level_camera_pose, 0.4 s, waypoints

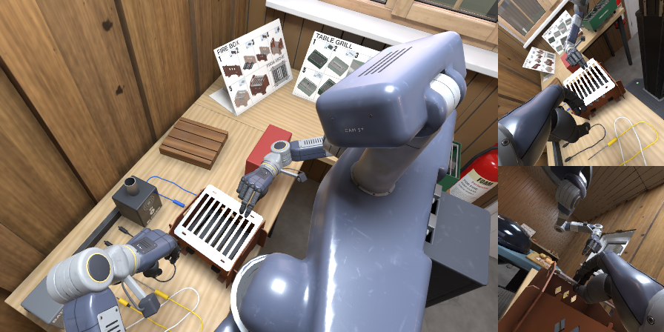R 50 772 413, -44 59 -67, -33 -81 -49, 0, tips 16 38 124, 24 53 125, 7 53 125, -10 43 56, -22 42 51. L -139 673 219, 0 100 0, -55 0 -83, 21, tips 15 -29 124, 24 -65 126, 6 -65 125, -10 -40 66, -22 -39 60. Base. Camera 1793, 6 80 60, 100 -8 0
R513693353456559433467419451000t500500500i500500500m500500500r500500500l500500500 L465668305500600500445500417021t500500500i500500500m500500500r500500500l500500500 B500500500

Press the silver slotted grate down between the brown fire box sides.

R513696354457561433467421449000t500503499 L465668305500600500445500417022l500500499
